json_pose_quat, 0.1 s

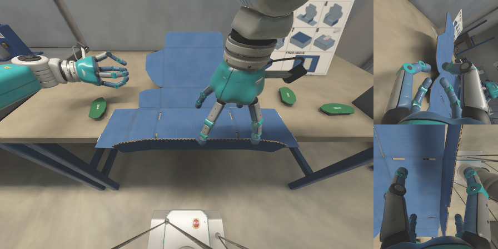R 338 -81 899, 1 0 -100, -72 70 0, 126, tips 0 -73 123, 73 0 123, 0 72 123, -72 0 123. L 568 213 891, 41 -89 -21, 27 -10 96, 33, tips 0 25 121, 21 0 120, 0 -21 120, -21 0 120. Base. Head 0 50. Camera 153 0 1104, 64 0 -77, 0 -100 0
{"right": {"position": [0.338, -0.081, 0.899], "rotation": [0.003, -0.389, 0.921, -0.001], "gripper": 0.126, "thumb": [0.000, -0.073, 0.123], "index": [0.073, 0.000, 0.123], "middle": [0.000, 0.072, 0.123], "ring": [-0.072, 0.000, 0.123]}, "left": {"position": [0.568, 0.213, 0.891], "rotation": [0.625, 0.737, 0.246, 0.073], "gripper": 0.033, "thumb": [0.000, 0.025, 0.121], "index": [0.021, 0.000, 0.120], "middle": [0.000, -0.021, 0.120], "ring": [-0.021, 0.000, 0.120]}, "base": [0.000, 0.000, 0.000], "head": [0.000, 0.874]}

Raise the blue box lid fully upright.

{"right": {"position": [0.353, -0.118, 0.900], "rotation": [0.002, -0.389, 0.921, -0.002], "thumb": [0.000, -0.072, 0.123], "index": [0.072, 0.000, 0.123]}, "left": {"position": [0.573, 0.209, 0.890], "rotation": [0.624, 0.736, 0.250, 0.075], "gripper": 0.049, "thumb": [0.000, 0.032, 0.123], "index": [0.032, 0.000, 0.123], "middle": [0.000, -0.032, 0.124], "ring": [-0.031, 0.000, 0.123]}}
